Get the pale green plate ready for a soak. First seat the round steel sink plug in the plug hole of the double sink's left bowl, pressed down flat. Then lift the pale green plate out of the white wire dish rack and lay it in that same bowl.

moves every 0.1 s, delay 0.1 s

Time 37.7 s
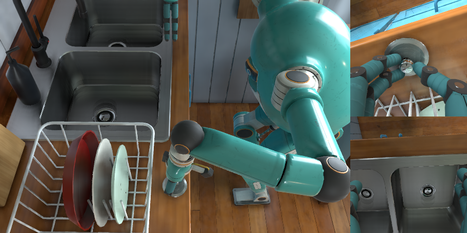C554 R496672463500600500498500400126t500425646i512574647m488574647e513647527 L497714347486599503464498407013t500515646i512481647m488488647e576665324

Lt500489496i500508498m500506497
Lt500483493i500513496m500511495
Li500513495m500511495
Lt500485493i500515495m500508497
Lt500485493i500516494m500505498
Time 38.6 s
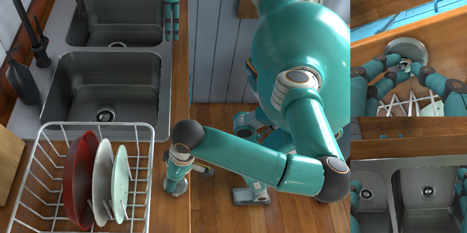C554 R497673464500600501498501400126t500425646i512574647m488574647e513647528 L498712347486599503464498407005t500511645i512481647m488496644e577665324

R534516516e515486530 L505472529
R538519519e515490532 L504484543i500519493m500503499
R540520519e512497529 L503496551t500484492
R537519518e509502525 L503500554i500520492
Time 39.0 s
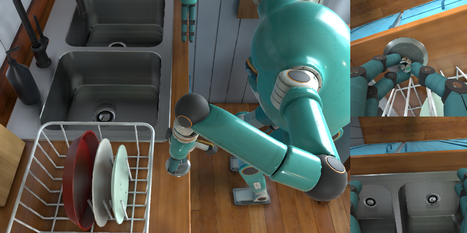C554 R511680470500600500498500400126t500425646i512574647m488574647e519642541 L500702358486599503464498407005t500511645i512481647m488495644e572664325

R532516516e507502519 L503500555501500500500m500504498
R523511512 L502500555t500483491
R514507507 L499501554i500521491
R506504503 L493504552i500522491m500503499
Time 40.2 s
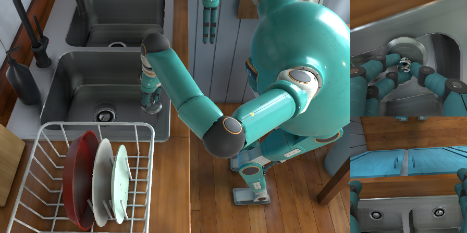C554 R526687477500600500498500400126t500425646i512574647m488574647e523643550 L476711415487599504464499407003t500509644i512481647m488497644e524663351

L454518522
L455521521
L456525520
L459529518
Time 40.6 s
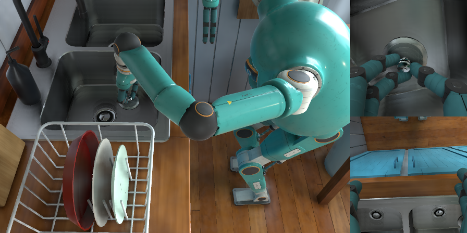C554 R526687478500600500498500400126t500425646i512574647m488574647e523643550 L457719425487599504464499407003t500509644i512481647m488497644e511668366

L461533517
L464537516t500483491i500526488m500501500
L468539514
L475540510
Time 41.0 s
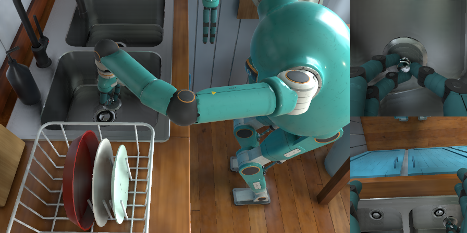C554 R526687477500600500498500400126t500425646i512574647m488574647e523643550 L440733434487599504465499407003t500509644i512481647m488497644e504677382

L483539506
L491531502m500499500
L497520499
L499509498
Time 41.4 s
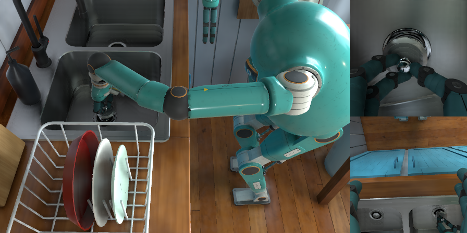C554 R526687478500600500498500400126t500425646i512574647m488574647e523643550 L433749437487599504465499406003t500509644i512481647m488497644e501686392

hold
hold
hold
L499500500
L498502500
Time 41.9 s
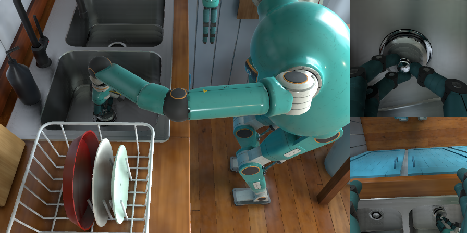C554 R526687478500600500498500400126t500425646i512574647m488574647e523643550 L432751437486599504465499406003t500509644i512481647m488497644e501688392

L497503501
L497503501
L498503500
L499504500t500484492m500498501
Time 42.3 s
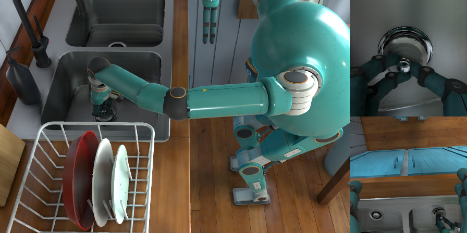C554 R526687478500600500498500400126t500425646i512574647m488574647e523643550 L431753437486599504465499406003t500509644i512481647m488497644e501688393

L500505500
L500506500
L500506500
L500506500
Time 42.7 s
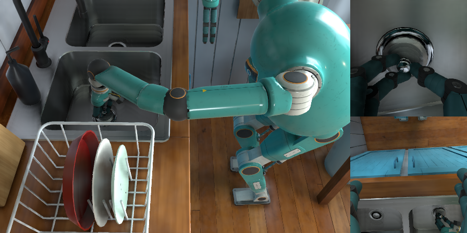C554 R526687478500600500498500400126t500425646i512574647m488574647e523643550 L431755437486599504465499406004t500509644i512481647m488497644e501690394

L500506500
L501507500i500524489
L501509500
L501511499500500500500
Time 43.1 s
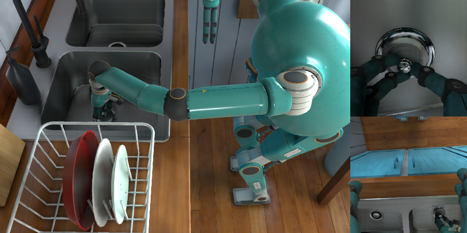C554 R526687478500600500498500400126t500425646i512574647m488574647e523643550 L431756437486599504465499406004t500510644i512481646m488496645e501690394

L501512500
L500500500
Lt500481490i500518495m500509494
hold
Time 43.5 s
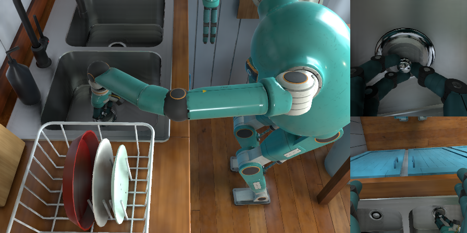C554 R526688478500600500498500400126t500425646i512574647m488574647e523643550 L431756437487599505465500406004t500509644i512481645m488496645e501691394

hold
Li500520494m500504498
Lm500502500
L501501500t500489495i500512497m500501500
Lt500498499i500502499m500501499
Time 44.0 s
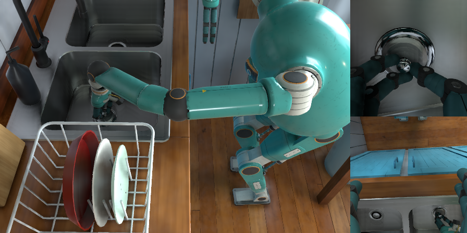C554 R526687478500600500498500400126t500425646i512574647m488574647e523643550 L431756437486599504465499406002t500509644i512480646m488499642e501690394

L501502500t500501500i500499500m500499499
Lt500502500i500497500m500497500
Lt500503499i500496500m500496500
Lt500502500m500496501
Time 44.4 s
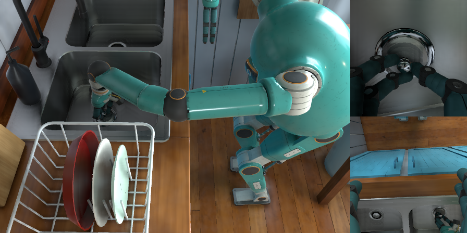C554 R526687478500600500498500400126t500425646i512574647m488574647e523643550 L431756437486599504465499406005t500511645i512479645m488499642e501690394

Lt500502500i500496501m500496501
Li500496501
L500497500
L500489500i500495502m500498500
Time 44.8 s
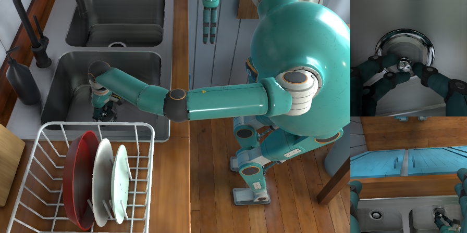C554 R526687478500600500498500400126t500425646i512574647m488574647e523643550 L431756437486599504465499406010t500514645i512478645m488495642e501690394

L501477499499501500500i500498501
L506465497497504500500t500503500i500502500m500494501
L510457495495508500500t500504501i500505500m500492503
L513453492494511499500t500504501i500507500m500491503
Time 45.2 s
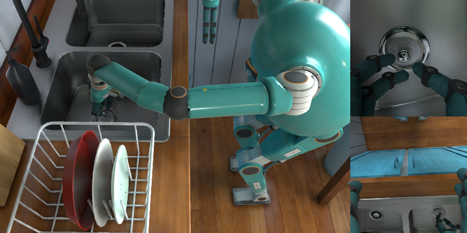C554 R526687478500600500498500400126t500425646i512574647m488574647e523643550 L432747436486599503462497407014t500515645i512474646m488493643e501685392

L515452490493512499500i500506500
L517452488492512499500m500496501
L519454484492513499500t500501500m500497501
L520457480491514499500
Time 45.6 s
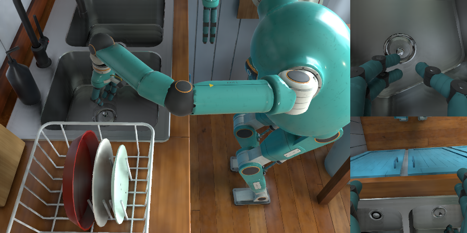C554 R526687478500600500498500400126t500425646i512574647m488574647e523643550 L439727432486599495447488416019t500518645i512481646m488484646e503673386

L520460476491514499500
L521462473491514498500
L523464470491515498500
L523465469491515498500
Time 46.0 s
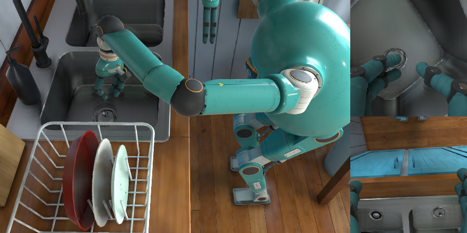C554 R526687478500600500498500400126t500425646i512574647m488574647e523643550 L447709422485598485430479431020t500519645i512482646m488482646e508663378

L523465469491514499500e519477477
L522465469491514499500e522472479
L522466468491515499500e525471480
L521467467491515498500e526477479
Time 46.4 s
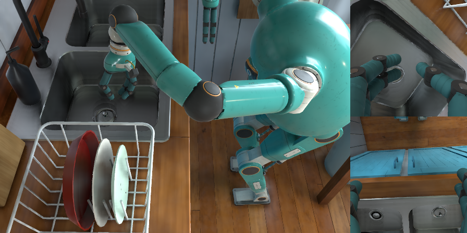C554 R526687478500600500498500400126t500425646i512574647m488574647e523643550 L457694408481595476417471452020t500519645i512482646m488482646e516653367

L520469464490515498500e524485478
L517470462490515499500
L514474458491514499500
L511477455491514499500
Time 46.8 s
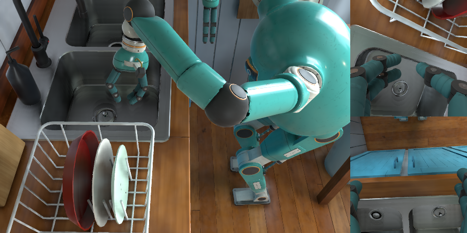C554 R526687478500600500498500400126t500425646i512574647m488574647e523643550 L466680393476591468408468476020t500519645i512482646m488482646e527646357

L507479453491515499500
L505482452491514499500
L503485452491513499500
L503487455492513499500
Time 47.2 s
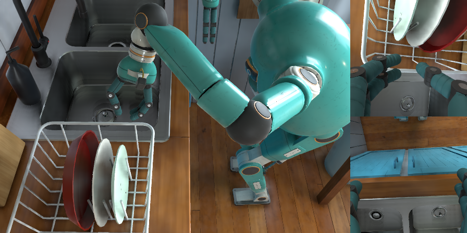C554 R526687478500600500498500400126t500425646i512574647m488574647e523643550 L469671372469587462406467501020t500519645i512482646m488482646e537647346

L502489461493511499500
L501491472494508500500
L501494483496505500500
L501498493
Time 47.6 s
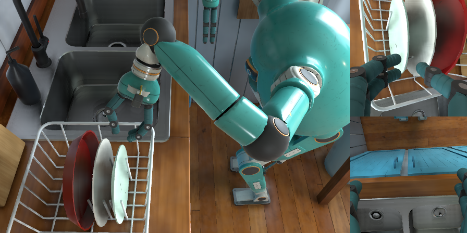C554 R526687477500600500498500400126t500425646i512574647m488574647e523643550 L470666356464584459407469519020t500519645i512482646m488482646e545650340

L500500498
hold
hold
L498508496500500501500
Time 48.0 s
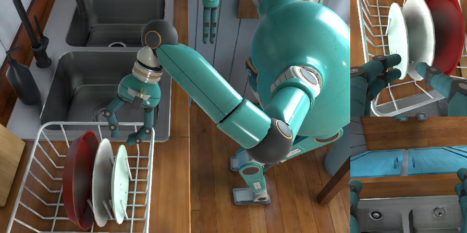C554 R526687477500600500498500400126t500425646i512574647m488574647e523643550 L470665354463583458407469521020t500519645i512482646m488482646e546651339

L496517492
L494523489500499501500
L492524489
L492520490
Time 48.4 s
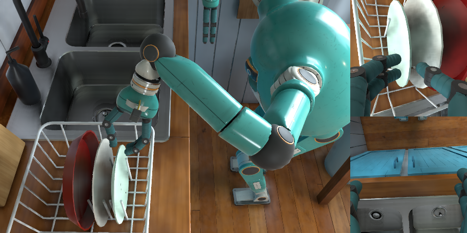C554 R526687477500600500498500400126t500425646i512574647m488574647e523643550 L468673350462582458408468520020t500519645i512482646m488482646e547653337

L493514493
L496508496
hold
hold
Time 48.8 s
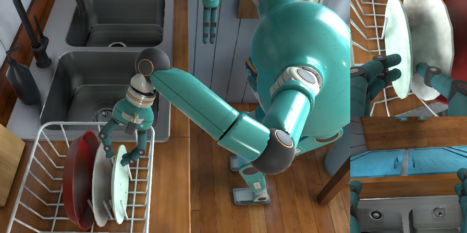C554 R526687477500600500498500400126t500425646i512574647m488574647e523643550 L465678348462582458407468520020t500519645i512482646m488482646e547655336

hold
Lt500495500i500504500m500504500
hold
Lt500495500i500504500m500504500
Lt500495500i500504500m500504500
Lt500495500i500504500m500504500
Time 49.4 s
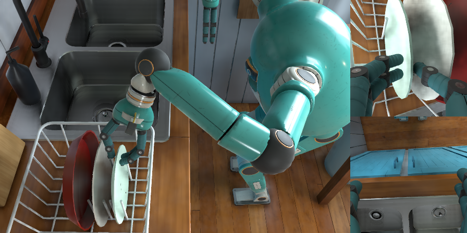C554 R526687478500600500498500400126t500425646i512574647m488574647e523643550 L465678348462582458408468521012t500514645i512485646m488486646e547655335

Lt500495500i500504500m500504500
Lt500495500i500504500m500504500
Lt500495500i500504500m500504500
Lt500500499i500502500m500500501
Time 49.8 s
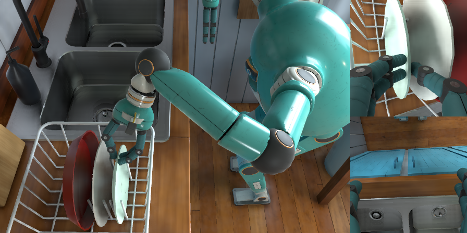C554 R526687478500600500498500400126t500425646i512574647m488574647e523643550 L465678348462582458408468520002t500509646i512490647m488490647e547655335

Lt500491495i500506497m500506497
Lt500482489i500513493m500514493
Lt500475486i500518491m500519490
hold
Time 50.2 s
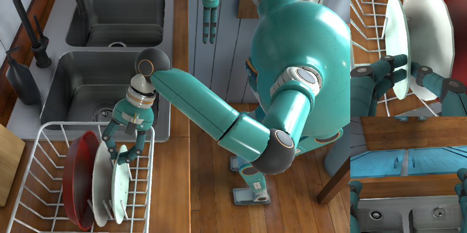C554 R526687477500600500498500400126t500425646i512574647m488574647e523643550 L465678348462582458407468520000t500507645i512491646m488491646e547655335

Lt500478487
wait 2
L500491500501500501500
L501481500502500500500
L501467502503500500500
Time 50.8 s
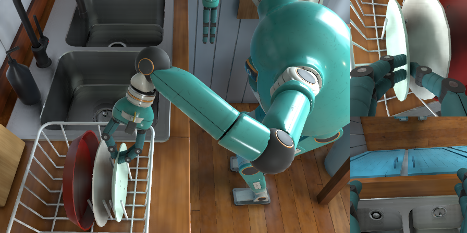C554 R526687477500600500498500400126t500425646i512574647m488574647e523643550 L465676348462583459408467520000t500506645i512491646m488492646e547655336

L500455505504500500500e492483513
L500450512507499500500e489479518
L500450520509499500500e486478522
L500454527511500500500e485478525
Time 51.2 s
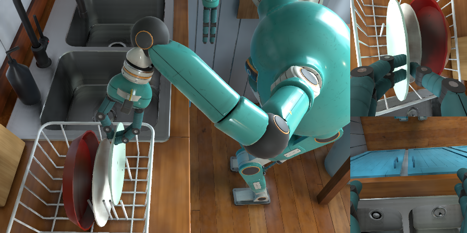C554 R526687477500600500498500400126t500425646i512574647m488574647e523643550 L466657351463586466407466517000t500506645i512491646m488492646e544649341

L500457532512500500500e487478527
L500462537511502498500e489474531
L498468541508505496500i500518490e492470536
L496478543503509494500e492473538
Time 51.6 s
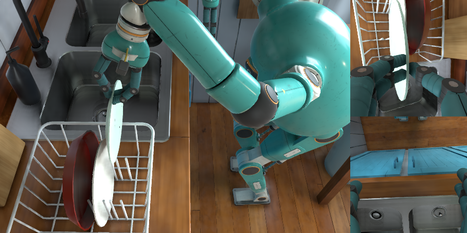C554 R526687477500600500498500400126t500425646i512574647m488574647e523643550 L466640366464592482407466513000t500506644i512491646m488492646e538638353

L494488544499513492500e490478539
L492498540496515491500e491484537
L492504536494515492500e490489533
L493506533493515492500e490493532
